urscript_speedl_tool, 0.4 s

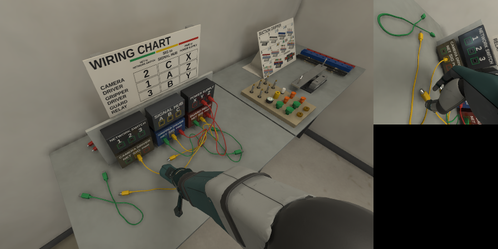R -47 659 303, 20 93 31, -83 -1 56, 16, tips 15 25 125, 15 68 126, 7 43 74. Base. Head 53 49. Camera 698, 0 75 66, 100 0 0

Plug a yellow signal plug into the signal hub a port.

speedl(in_tool([-0.002, 0.001, 0.002, -0.03, -0.09, -0.07]), a=5)
rq_move(213)
set_thumb([0.000, 0.000, 0.000])
set_index([0.000, 0.000, 0.000])
set_middle([0.000, 0.000, 0.000])
set_base([0.000, 0.000, 0.000])
set_head([0.00, 0.00])
